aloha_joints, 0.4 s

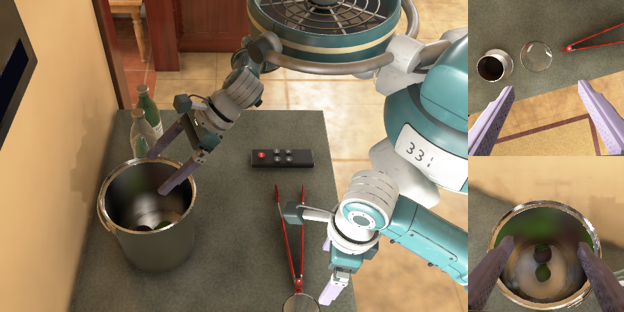R joints 21 66 -10 125 -143 87 57, 409 -372 242, 67 -30 -67, -41 -91 -1, 80. L joints 90 5 -72 77 -91 102 17, 349 -18 248, -2 -10 -99, -82 -57 7, 80. Torso joints 681. Camera 703 121 946, -46 -46 -76, -71 71 0
[1.577, 0.095, -1.262, 1.343, -1.585, 1.783, 0.289, 1.00, 0.371, 1.159, -0.183, 2.190, -2.498, 1.524, 0.987, 1.00, 0.681]

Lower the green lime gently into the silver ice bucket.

[1.577, 0.095, -1.263, 1.344, -1.586, 1.782, 0.290, 1.00, 0.229, 1.217, -0.105, 2.316, -2.600, 1.479, 1.084, 1.00, 0.681]
